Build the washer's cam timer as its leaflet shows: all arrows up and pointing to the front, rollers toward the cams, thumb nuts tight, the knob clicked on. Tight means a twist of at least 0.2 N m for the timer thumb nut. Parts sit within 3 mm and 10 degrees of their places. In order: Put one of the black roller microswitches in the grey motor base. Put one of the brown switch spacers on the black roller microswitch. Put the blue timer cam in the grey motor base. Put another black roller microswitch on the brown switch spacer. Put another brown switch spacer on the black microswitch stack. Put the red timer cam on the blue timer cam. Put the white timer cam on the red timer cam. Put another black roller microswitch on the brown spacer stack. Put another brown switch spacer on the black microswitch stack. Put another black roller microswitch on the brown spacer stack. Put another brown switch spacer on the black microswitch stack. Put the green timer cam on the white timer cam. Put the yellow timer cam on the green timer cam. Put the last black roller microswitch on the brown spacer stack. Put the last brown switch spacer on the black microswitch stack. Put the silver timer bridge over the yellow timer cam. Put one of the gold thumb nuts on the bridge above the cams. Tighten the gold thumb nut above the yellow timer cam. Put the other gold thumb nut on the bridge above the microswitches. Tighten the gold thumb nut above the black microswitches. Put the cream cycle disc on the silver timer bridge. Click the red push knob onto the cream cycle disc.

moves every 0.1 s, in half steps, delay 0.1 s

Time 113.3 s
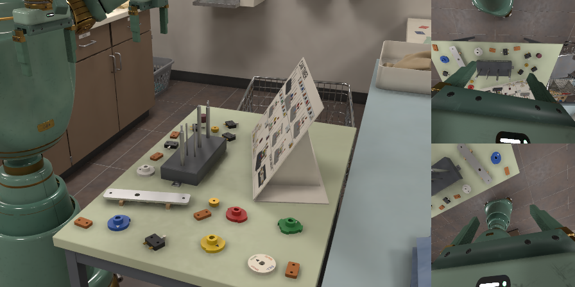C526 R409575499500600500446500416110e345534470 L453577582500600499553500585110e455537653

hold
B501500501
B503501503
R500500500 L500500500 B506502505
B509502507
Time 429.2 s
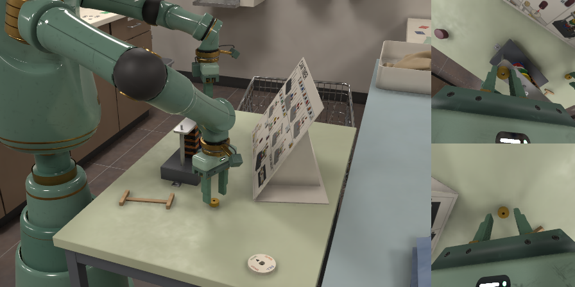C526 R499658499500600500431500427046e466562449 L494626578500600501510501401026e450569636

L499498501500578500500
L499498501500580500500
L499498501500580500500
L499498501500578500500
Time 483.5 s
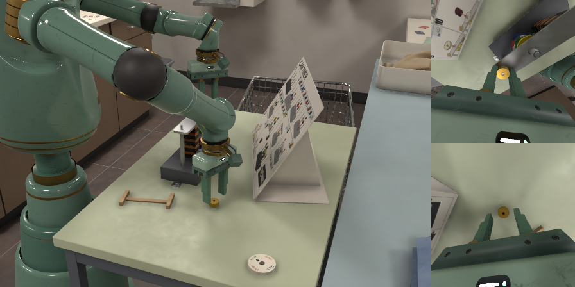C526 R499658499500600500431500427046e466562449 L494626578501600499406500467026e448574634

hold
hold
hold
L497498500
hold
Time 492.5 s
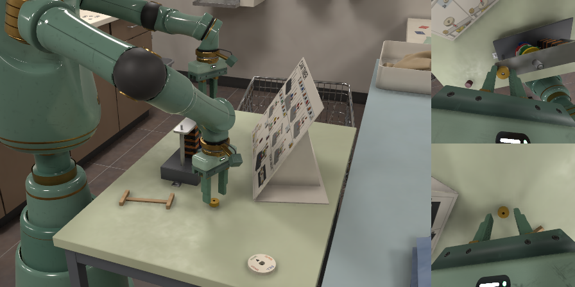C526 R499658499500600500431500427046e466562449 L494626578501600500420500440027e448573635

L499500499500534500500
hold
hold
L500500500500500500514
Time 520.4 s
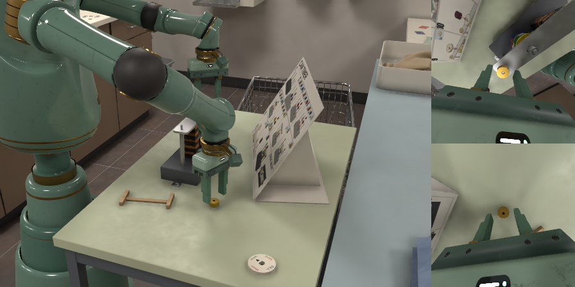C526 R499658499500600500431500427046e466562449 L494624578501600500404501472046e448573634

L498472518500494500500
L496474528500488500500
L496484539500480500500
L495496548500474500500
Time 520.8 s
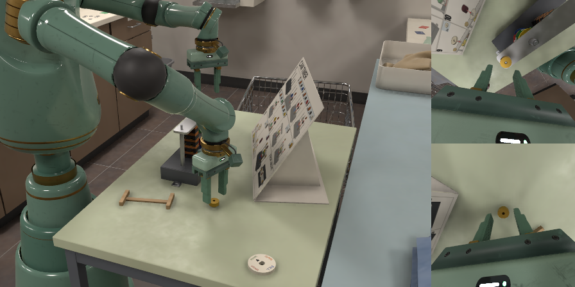C526 R499658499500600500431500427046e466562449 L494618582501600500406501467046e448569638

L495506554499468501500
L494510552499466501500
L495512551500464500500
L495514551500464500500
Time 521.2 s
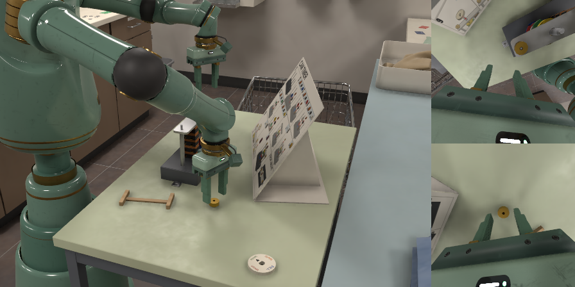C526 R499658499500600500431500427046e466562449 L493620594501600500417501445046e445569647

L495516551501464501500
L495518551501464501500
L495522548500464500500
L495524545500464500500
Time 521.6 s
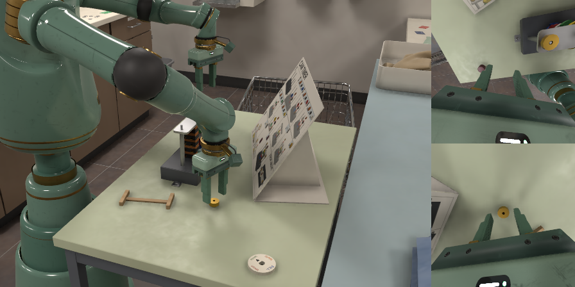C526 R499658499500600500431500427046e466562449 L492624605500600500435501424046e440569655

L497526544500464500500
L497528544500466500500
L497530541500466500500
L497530541500464500500
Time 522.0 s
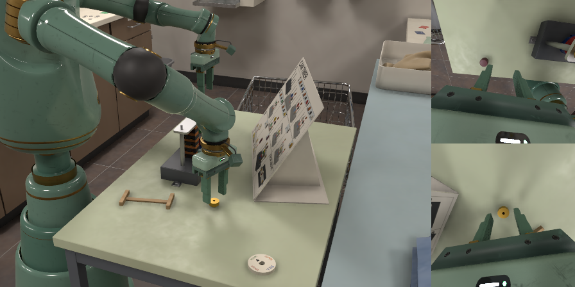C526 R499658499500600500431500427046e466562449 L491630614500600500457500410046e436572660

L495530545501464499500
L494530544501464499500
L494532544500464500500
L494536538500466500500
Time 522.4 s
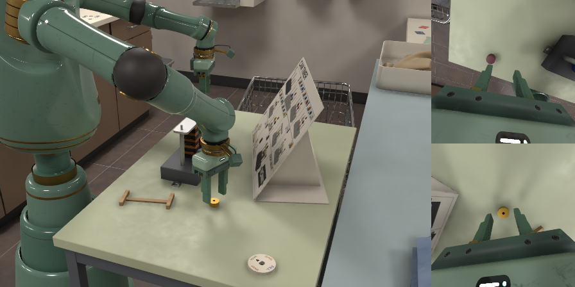C526 R499658499500600500431500427046e466562449 L491637624500600501483501401046e431574664

L496538534500464500500
L497540530500464500500
L498540521500464500500
L497540514501466499500
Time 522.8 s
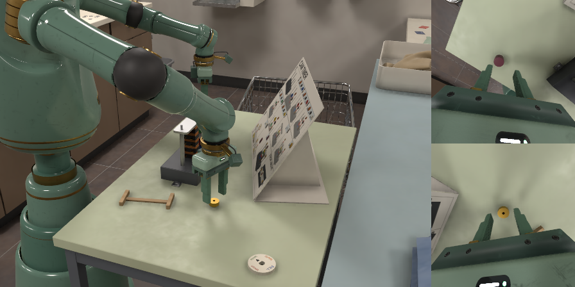C526 R499658499500600500431500427046e466562449 L490645631500600500510500401046e428577666

L497534508501468499500
L498528504499474499500
L500524503500480500500
L500518500500488500500
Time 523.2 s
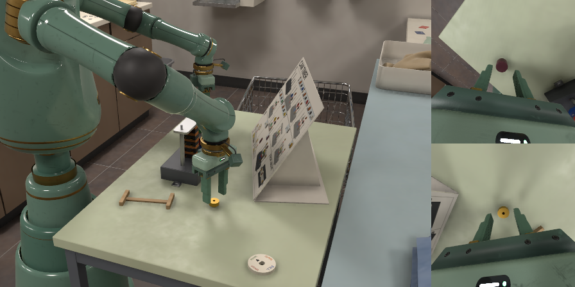C526 R499658499500600500431500427046e466562449 L490653632500600500532500405046e426580665

L499512499
L500506500
hold
hold
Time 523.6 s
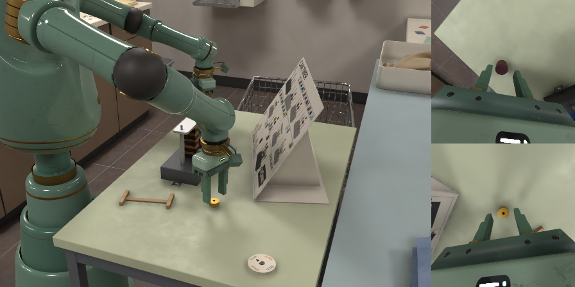C526 R499658499500600500431500427046e466562449 L490655632500600500535500406046e427582664

hold
R500502500500496500500 L497500500500498500500
R499506501500488500500
R499508501500482500500
R497510500500480500500 L500498500
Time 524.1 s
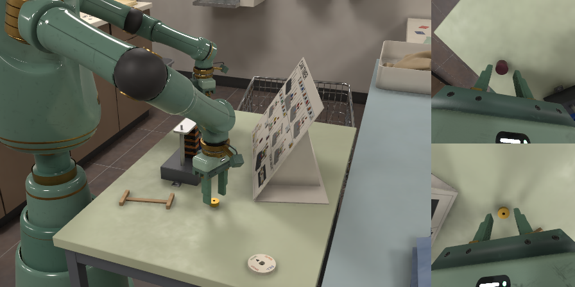C526 R499659499499600500436500424046e466562449 L489655632500600500536500407046e426582664

R497510500500480500500
R499510501500482500500
R500510500500482500500
R500510500500482500500
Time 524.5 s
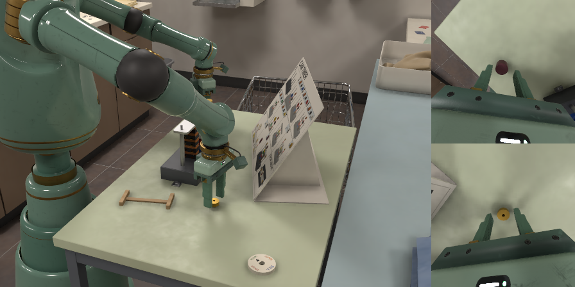C526 R499661499499600500447500415046e467563450 L490655632500600500536500407046e426582664

R497508500500486500500
R497506500500492500500
hold
R500502500
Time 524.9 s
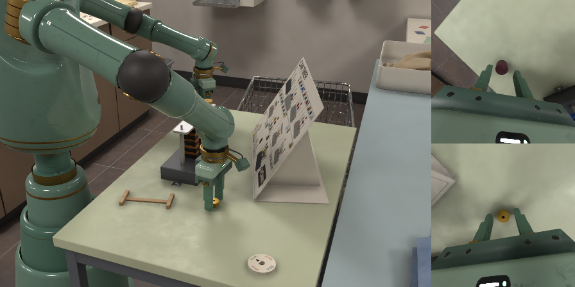C526 R499663499499600500455500411046e467563451 L490655632500600500536500407046e426582664

hold
hold
hold
R499498499500500500466
hold
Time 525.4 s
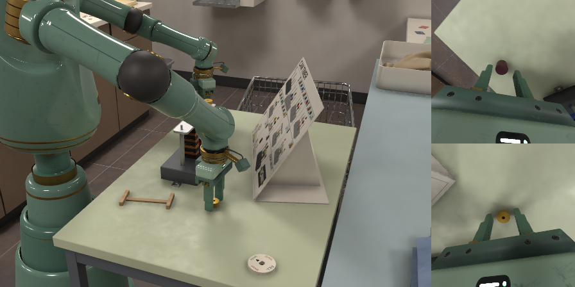C526 R499663499499600500455500411046e467564451 L490655632500600500536500407046e426582664

hold
hold
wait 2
R500492500
R499482501
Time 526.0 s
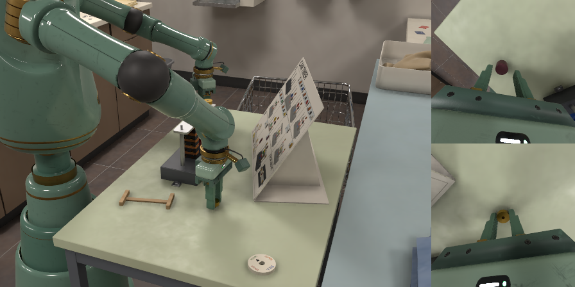C526 R499663499499600500455500411026e467563451 L490655632500600500536500407046e426582664

R499464501
R499446501
R496430504500498500500
R493420510500496500500
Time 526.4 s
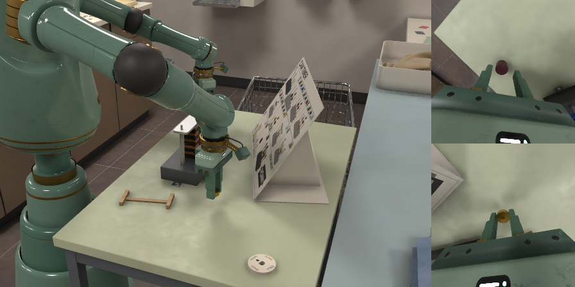C526 R499654499500600500455500411026e466560449 L490655632500600500536500407046e426582664

R487416515500496500500
R482416522500496500500
R479420530499496501500
R476422536499496501500
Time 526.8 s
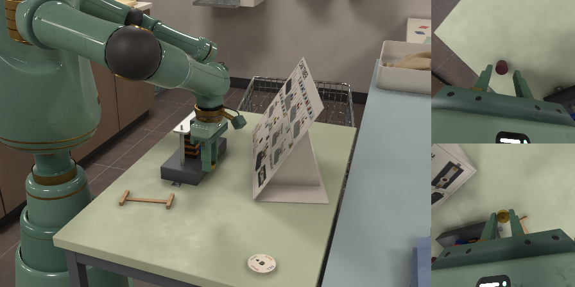C526 R496636503500600500458500409026e465551445 L490655632500600500536500407046e426582664

R470428547499496501500
R465436557501496501500
R461450563501496501500
R456462570500496500500
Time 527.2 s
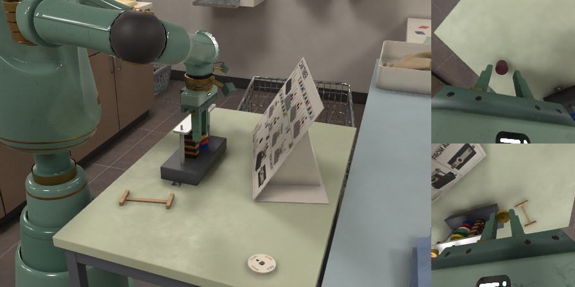C526 R489621514500600500461500408026e467545447 L490655632500600500536500407046e426582664

R453478576500496500500
R456492573500496500500
R462504559501496501500
R473512544501496501500
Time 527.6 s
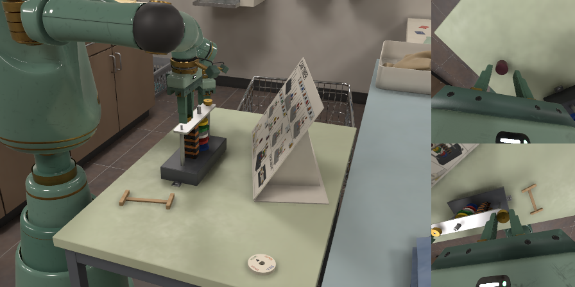C526 R480618529500600499464499407026e474543458 L490655633500600500536500407046e426582664

R485518525
R493518510
hold
hold
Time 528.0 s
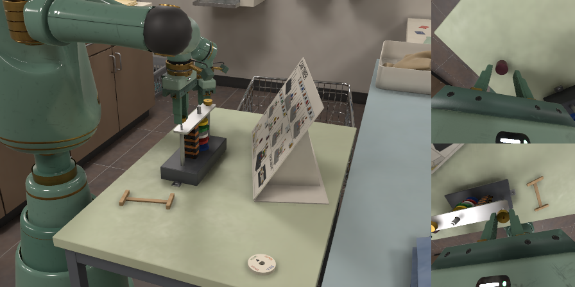C526 R477621534499600500465500406026e477546464 L490655632500600500536500407046e426582664

hold
hold
R501502499
R503502500501500499500
R501502499
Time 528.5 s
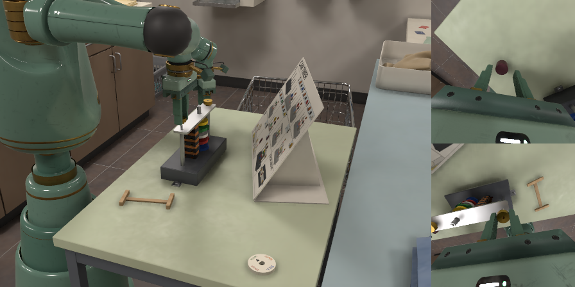C526 R477622534499600500465500406026e477546464 L490655632500600500536500407046e426582664

R501502499
R500504500
R500504500
R499502499
